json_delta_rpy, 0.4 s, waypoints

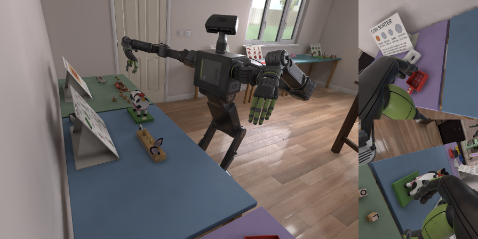R 348 -559 242, 36 8 -93, -19 98 1, 55, tips 15 12 125, 24 81 126, 6 81 125, -10 40 66, -22 39 60. L 443 518 331, 8 3 -100, -94 -34 -9, 96, tips 15 12 123, 21 -106 124, 4 -106 125, -13 -107 122, -28 -104 102. Base. Camera 1120 835 650, -61 -65 -46, -75 66 6

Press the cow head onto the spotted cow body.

{"right": {"position": {"x": 5.3, "y": -98.7, "z": -116.3}, "rotation": {"roll": 0.6, "pitch": -2.8, "yaw": -28.2}, "thumb": {"thumb_x": 0.1, "thumb_y": -0.7, "thumb_z": -0.1}, "index": {"index_x": 0.0, "index_y": 0.8, "index_z": 0.0}, "middle": {"middle_x": 0.0, "middle_y": 0.1, "middle_z": 0.0}, "ring": {"ring_x": -0.1, "ring_y": 0.0, "ring_z": -0.1}, "little": {"little_x": 0.3, "little_y": 0.0, "little_z": 0.1}}, "left": {"position": {"x": -0.3, "y": -0.2, "z": 0.2}, "rotation": {"roll": -0.1, "pitch": 0.0, "yaw": 0.0}}, "base": {"forward": 0.0, "left": -0.1, "turn_left": 0.0}}
